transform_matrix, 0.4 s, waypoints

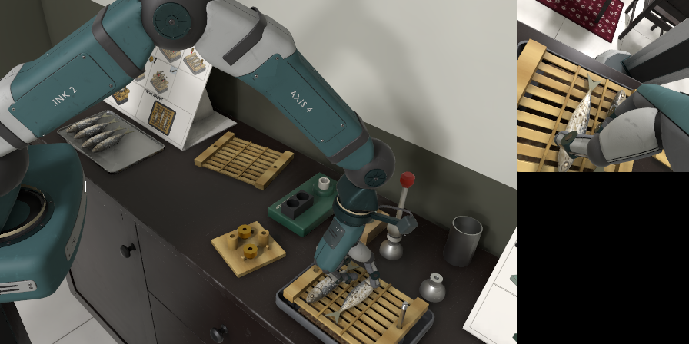R 600 -39 916, 45 16 -88, -85 -20 -48, 4, tips 54 25 120, 20 47 120, 5 40 64. Base. Camera 343 -625 1597, 12 79 -60, 99 -15 1
matrix: 0.256 -0.854 0.453 0.600 -0.965 -0.202 0.165 -0.039 -0.049 -0.479 -0.876 0.916; gripper: 0.004; thumb: 0.054 0.025 0.120; index: 0.020 0.047 0.120; middle: 0.005 0.040 0.064
base: 0.000 0.000 0.000

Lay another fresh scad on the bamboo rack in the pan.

matrix: 0.348 -0.816 0.461 0.596 -0.936 -0.275 0.220 -0.037 -0.053 -0.508 -0.859 0.958; gripper: 0.002; thumb: 0.051 0.026 0.120; index: 0.020 0.047 0.121
